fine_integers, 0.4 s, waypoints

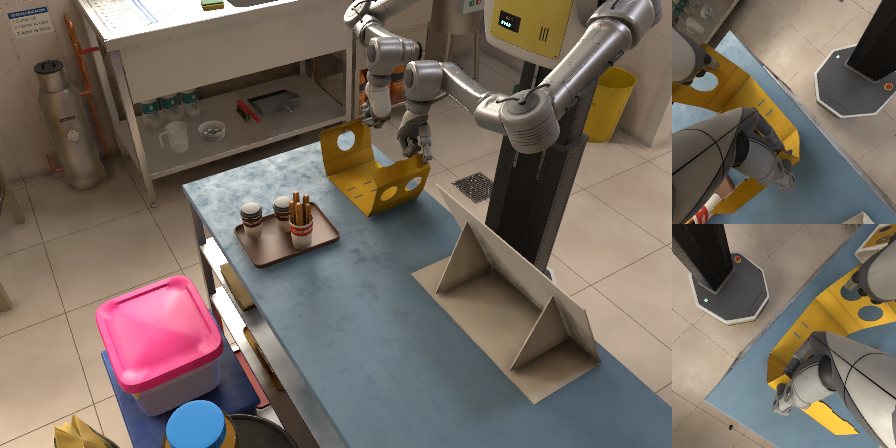R 387 -302 138, 3 -67 -74, 13 74 -66, 0, tips 18 42 122, 20 56 121, 7 49 68, -11 46 61. L 427 -35 138, 24 63 -74, 13 74 66, 0, tips 18 -42 122, 20 -56 121, 7 -49 67, -11 -46 60. Base. Camera 1440 806 1055, -49 -58 -66, -76 65 0
38719,-30212,13783,1720,28643,-10945,0,1822,4167,12197,1997,5557,12126,695,4876,6761,-1086,4619,6059,42728,-3464,13799,3047,27517,10308,0,1820,-4152,12192,2005,-5553,12099,667,-4866,6741,-1071,-4612,6037,0,0,0

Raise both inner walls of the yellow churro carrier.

37829,-34762,11485,2013,29493,-7614,48,1822,4068,12197,1997,5661,12126,685,4795,6919,-1088,4620,6053,43500,1280,11560,3005,28633,7084,0,1819,-4046,12195,2001,-5650,12101,663,-4867,6733,-1074,-4612,6067,-4,-4,12
